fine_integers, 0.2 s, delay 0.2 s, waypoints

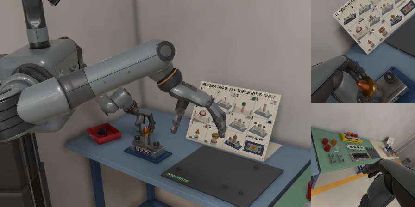R 543 -269 439, 0 0 -100, 100 0 0, 96, tips 17 -13 122, 29 106 123, 6 107 125, -18 107 121. L 300 430 107, 0 -1 -100, -65 -76 0, 42, tips 15 -17 123, 26 -77 125, 6 -75 125, -14 -43 56. Camera 549 -1168 853, -11 93 -35, 99 9 -7
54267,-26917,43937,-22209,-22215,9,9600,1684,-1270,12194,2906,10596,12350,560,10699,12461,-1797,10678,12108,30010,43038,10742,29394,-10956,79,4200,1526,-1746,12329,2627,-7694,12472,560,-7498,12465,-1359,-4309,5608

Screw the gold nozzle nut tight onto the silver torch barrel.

54241,-26955,43972,-22158,-22262,2,9600,1682,-1267,12194,2905,10594,12350,560,10697,12462,-1797,10676,12109,30133,42946,10744,28628,-12808,87,2700,1401,-4780,11460,2536,-5784,12079,560,-5972,11939,-1348,-4313,5599
